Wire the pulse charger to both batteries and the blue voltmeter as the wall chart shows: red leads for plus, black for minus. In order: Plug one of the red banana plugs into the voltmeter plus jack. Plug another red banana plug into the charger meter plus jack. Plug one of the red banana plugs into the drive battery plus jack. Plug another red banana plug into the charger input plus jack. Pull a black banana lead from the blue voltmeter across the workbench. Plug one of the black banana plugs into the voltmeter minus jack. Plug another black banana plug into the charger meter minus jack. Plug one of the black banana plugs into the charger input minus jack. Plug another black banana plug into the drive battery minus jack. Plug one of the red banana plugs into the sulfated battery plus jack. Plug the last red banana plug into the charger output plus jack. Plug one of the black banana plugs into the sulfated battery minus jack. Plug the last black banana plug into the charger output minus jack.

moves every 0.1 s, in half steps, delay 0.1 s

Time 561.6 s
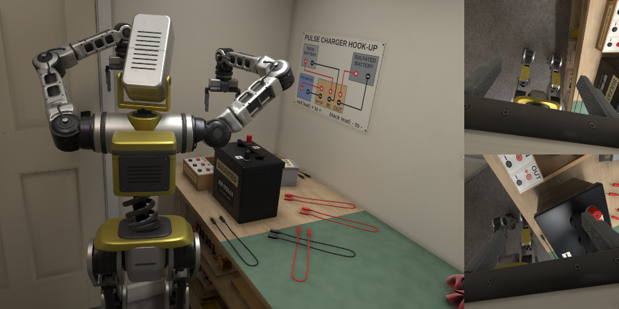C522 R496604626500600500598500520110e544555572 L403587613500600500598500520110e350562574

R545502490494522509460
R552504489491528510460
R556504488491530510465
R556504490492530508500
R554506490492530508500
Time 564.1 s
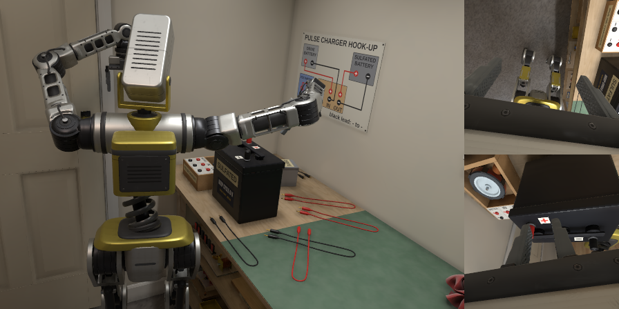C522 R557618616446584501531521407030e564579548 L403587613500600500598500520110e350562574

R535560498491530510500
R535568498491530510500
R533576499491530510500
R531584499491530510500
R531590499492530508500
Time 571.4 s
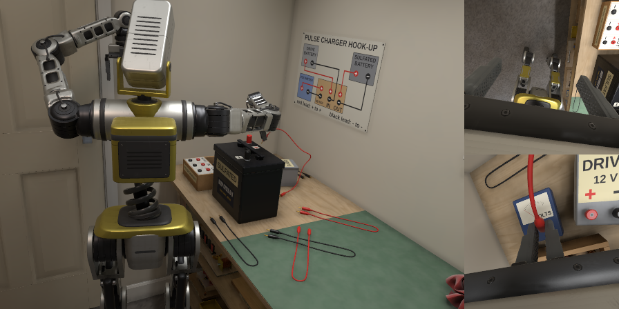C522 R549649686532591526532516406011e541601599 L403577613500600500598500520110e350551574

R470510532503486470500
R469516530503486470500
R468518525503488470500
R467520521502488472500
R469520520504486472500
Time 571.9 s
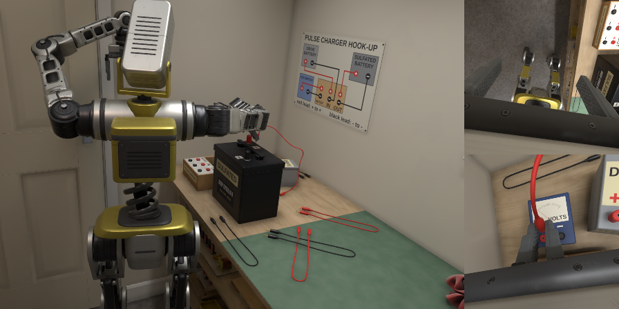C522 R540653694552579533546507411011e531603605 L403577613500600500598500520110e350551574

R476516515503488478500
R483512511502492484500
R490506506
hold
hold
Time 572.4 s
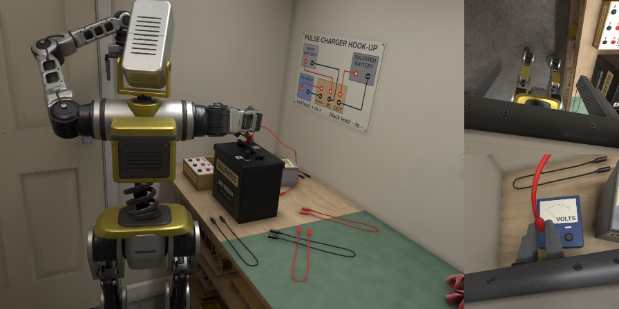C522 R535656697561569539553501415011e525606608 L403577613500600500598500520110e350551574

hold
hold
hold
hold
hold
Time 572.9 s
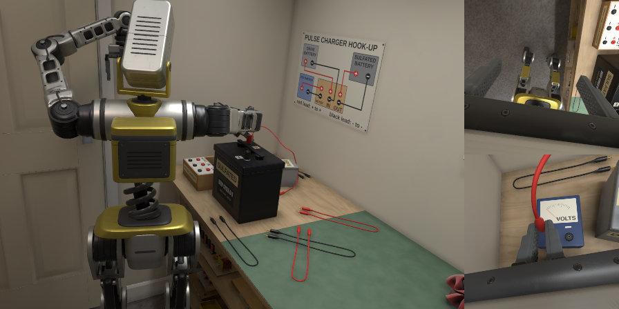C522 R535656697561570539553501415011e525606608 L403577613500600500598500520110e350551574

hold
hold
hold
hold
hold
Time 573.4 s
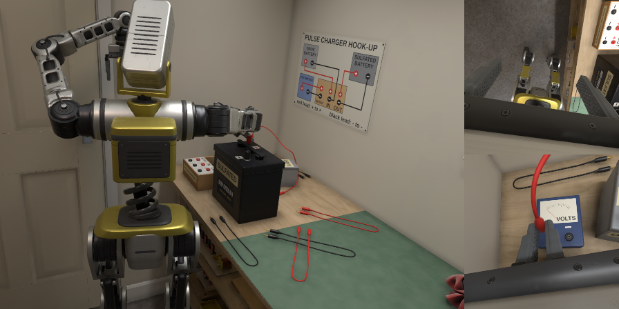C522 R535656697561570539553501415011e525606608 L403577613500600500598500520110e350551574

hold
hold
hold
hold
Re500490502
Re499478506
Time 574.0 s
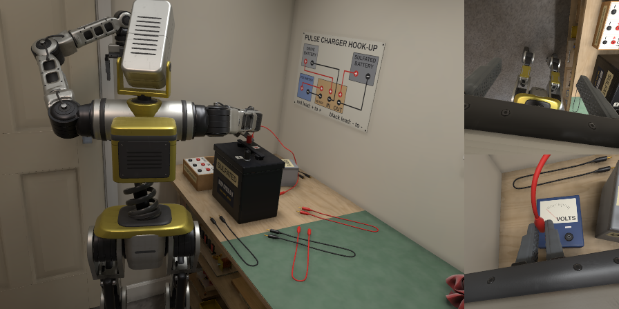C522 R535656697561570538553501415011e525606608 L403577613500600500598500520110e350551574

Re499472506
Re498472508
Re496470507
Re494470507
Re492470508
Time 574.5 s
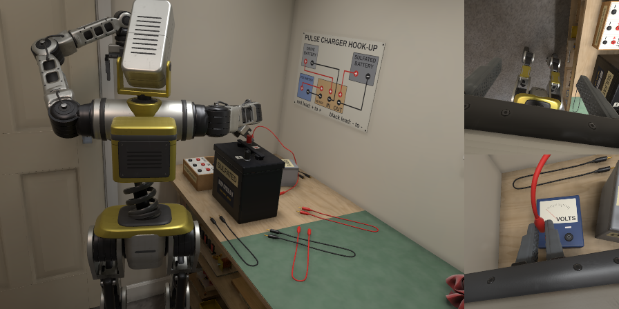C522 R535656697561569539553501415011e525599610 L403577613500600500598500520110e350551574

Re490470508
R500500500e488472509
Re484474509
Re482474506
Re479470510
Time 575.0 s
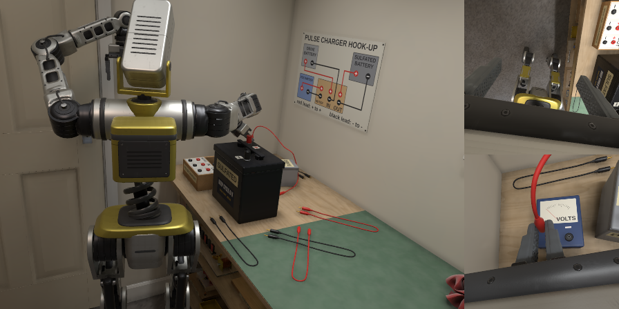C522 R535656697561570538553501415011e522592611 L403577613500600500598500520110e350551574

Re475466509
Re475464511
Re475464511
Re462446514 Le502500500
hold
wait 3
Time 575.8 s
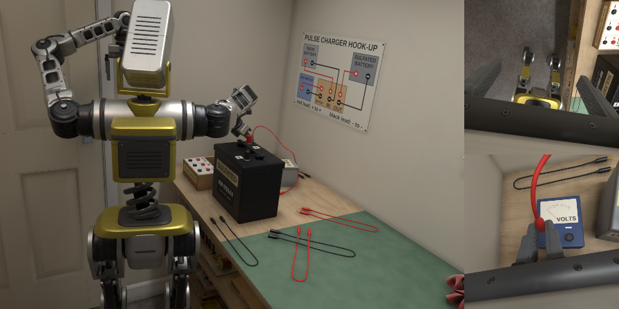C522 R535656697561569539553501415011e518585613 L403577613500600500598500520110e350551574

R502512498
R500524498
R500538498498500498500e498534502
R502544498
R505548497e500546500
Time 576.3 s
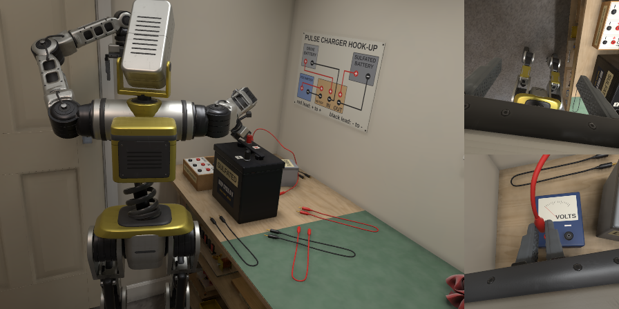C522 R536661696561569538553500415011e517589613 L403577613500600500598500520110e350552574

R502544500
R504538499e496538499
R500526500500500500500
hold
hold
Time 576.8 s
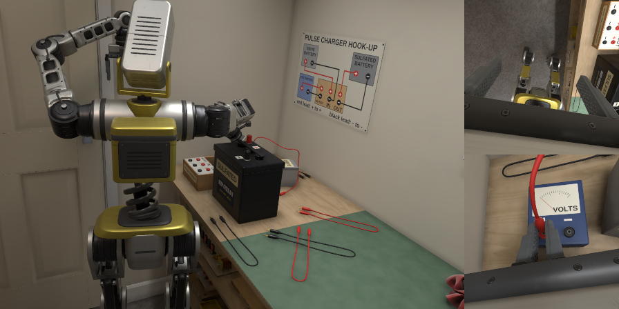C522 R537671696561569538553500415011e516599613 L403577613500600500598500520110e350551574

R500500500
hold
hold
hold
hold
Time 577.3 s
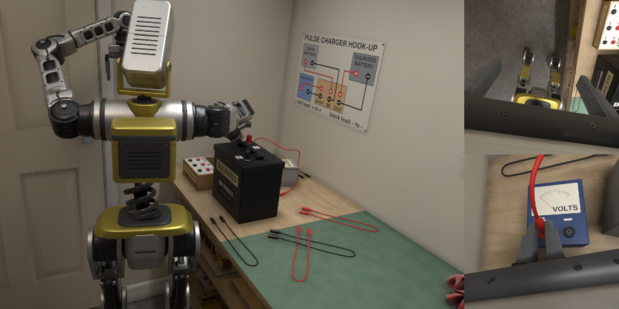C522 R537672696561569538553500415011e516599613 L403577613500600500598500520110e350551574

hold
hold
hold
R500502502
R499504504e496514499
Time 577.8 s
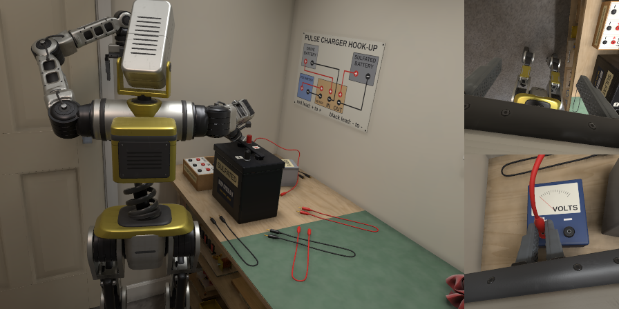C522 R537672696561569538553500415011e516599613 L403577613500600500598500520110e350551574

R497508503
R500510500
R500510500
R500508500
R500506500
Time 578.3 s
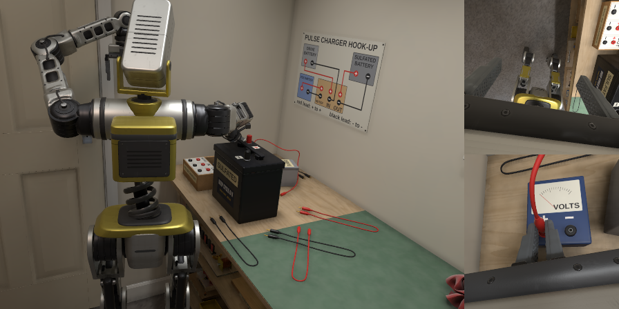C522 R536674697561569538553500415011e515602613 L403577613500600500598500520110e350551574

hold
hold
hold
R500506498
R500512500
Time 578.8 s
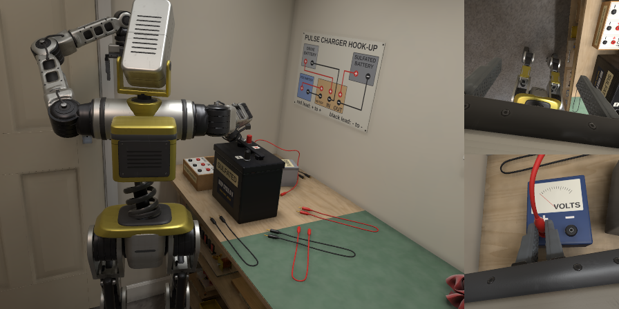C522 R536674697561569538553500415011e514603613 L403577613500600500598500520110e350551574

R500514500
R500516500
R500516498
R500518498
hold
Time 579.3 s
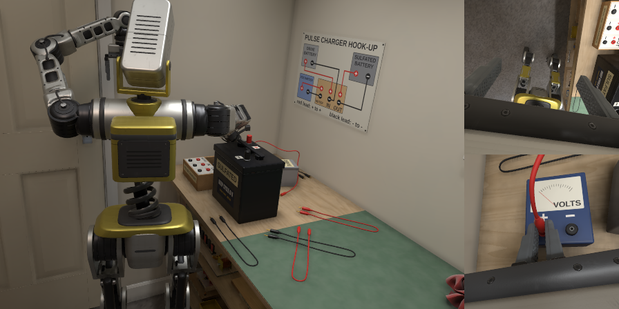C522 R536676697562569538552500415011e513605613 L403577613500600500598500520110e350551574

hold
hold
R500518500
R500520500
R500520500
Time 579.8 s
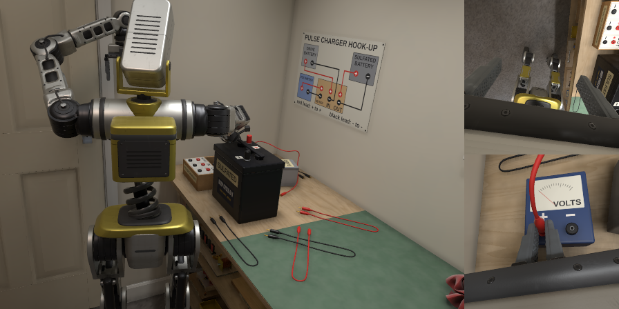C522 R536677697562568538552500415011e512605613 L403577613500600500598500520110e350551574

hold
R500516500
hold
hold
R500520500
R500522500
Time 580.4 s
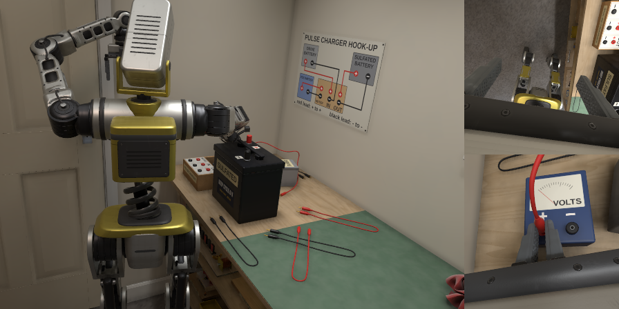C522 R536677697562568538552500415011e511606613 L403577613500600500598500520110e350551574

hold
hold
hold
R502516498
R502512498
R500506500
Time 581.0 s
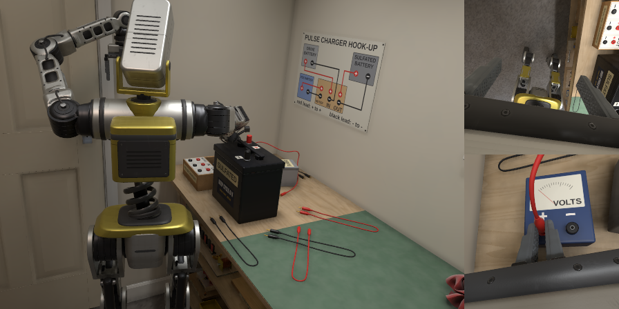C522 R536677697562568538552500415011e512606613 L403577613500600500598500520110e350551574

R500500500
hold
R500498500
hold
hold
R500498500500500502519
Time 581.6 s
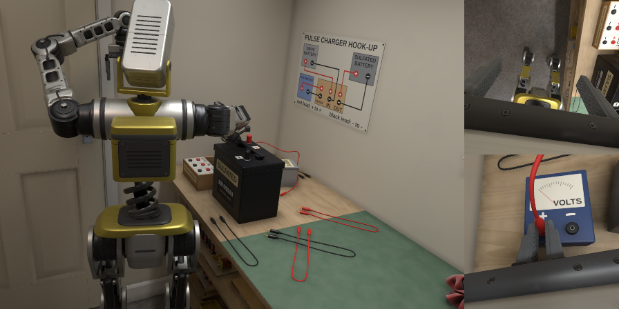C522 R536677697562569538553500415011e513605613 L403577613500600500598500520110e350551574

hold
hold
hold
hold
hold
R486484491500500498500
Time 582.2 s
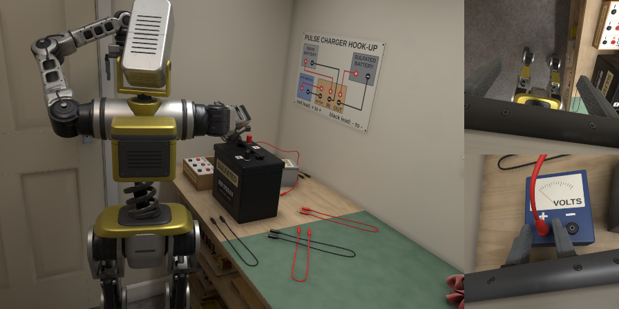C522 R536677697561570538553500415030e513605613 L403577613500600500598500520110e350551574

R471464481500502498500
R472448479499506504500
R482444481495510511500
R493446484492516517500
R498448483491520523500
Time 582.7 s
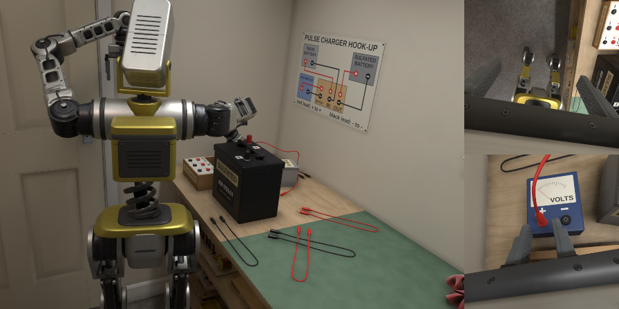C522 R531667693560572535549501413030e519596613 L403577613500600500598500520110e350551574

R500452484490522524500
R502454482490522526500
R502462480490522526500
R502466480490522524500
R502472480493522523500
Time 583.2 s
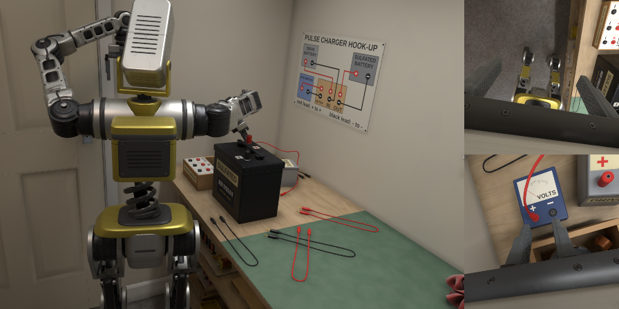C522 R531655688547587517531502405030e523589611 L403577613500600500598500520110e350551574

R502476480495524521500
R504482480498528518500
R508482481502530517500
R508482481505530515500
R509482479505530513500
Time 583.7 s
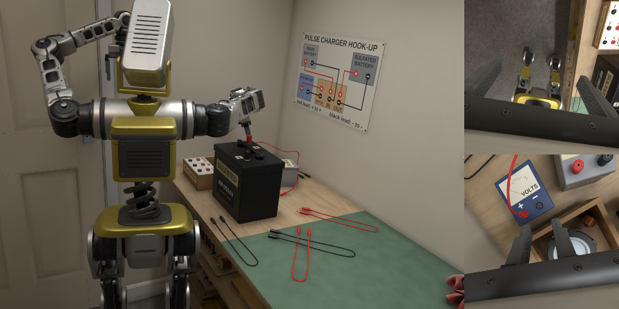C522 R532649683532595505507503400030e526586609 L403577613500600500598500520110e350551574

R509486477505530513500
R511486478505530515500
R512486476505530515500
R512486476505532515500
R512488476505532515500
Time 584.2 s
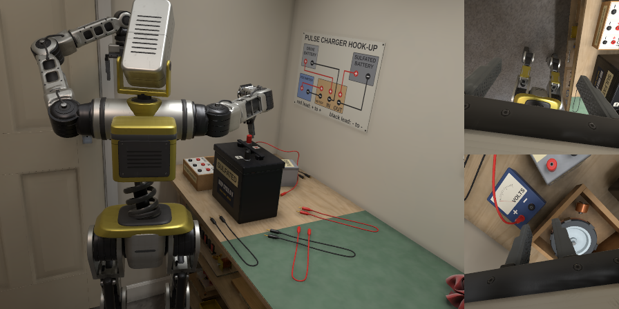C522 R535644677520598502479507403030e535584604 L403577613500600500598500520110e350551574

R514488476503530515500
R515490477503530513500
R514490476505530513500
R514492474505530515500
R516494475505530515500
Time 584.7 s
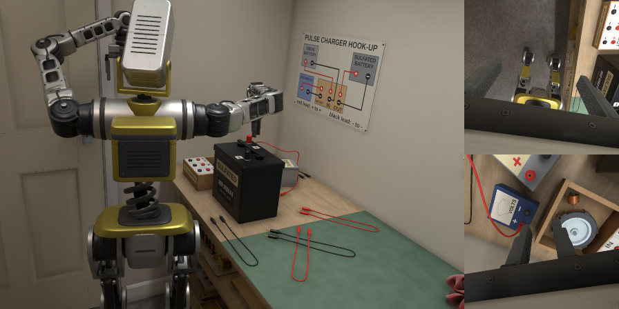C522 R538641670507600503451506413030e543584597 L403577613500600500598500520110e350551574

R515496477505530515500
R514498476505530513500
R515498477504532511500
R518498475500532508500
R518500473497532505500
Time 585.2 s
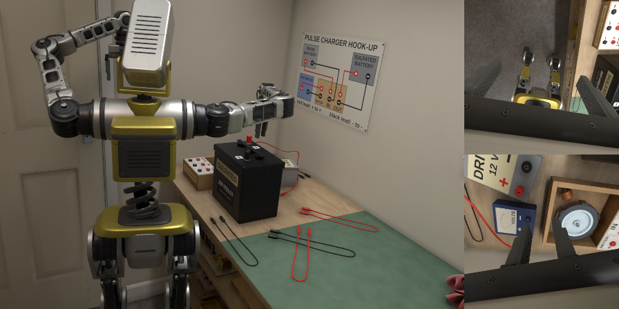C522 R542640664496600507427502431030e552585588 L403577613500600500598500520110e350551574

R520502474494532501500
R523504472492534498500
R523506470492534500500
R523506470494534501500
R524508468494532499500
